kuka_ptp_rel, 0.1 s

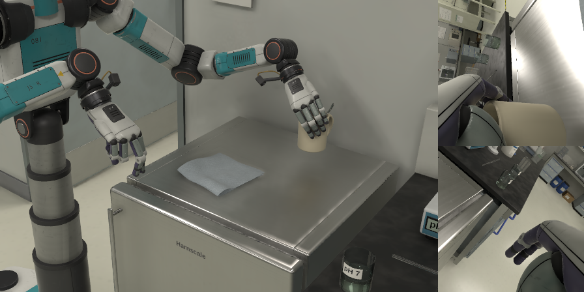R joints 70 49 -76 134 41 -92 79, 440 -113 169, 0 0 -100, 100 0 0, 55, tips 15 12 122, 23 83 123, 6 83 123, -9 32 79, -18 32 70. L joints 28 42 -2 87 58 -68 -64, 601 412 115, 41 30 -86, -59 81 0, 71, tips 16 -4 122, 22 -89 122, 4 -90 123, -13 -87 120, -28 -92 103. Torso joints 460. Camera 1245 -867 758, -53 72 -45, 80 60 1

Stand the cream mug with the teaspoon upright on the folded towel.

R: GRIP(55.6)
L: PTP_REL {A1 -2.37, A2 0.38, A3 0.31, A4 4.33, A5 0.13, A6 -0.63, A7 1.48}
L: GRIP(55.6)
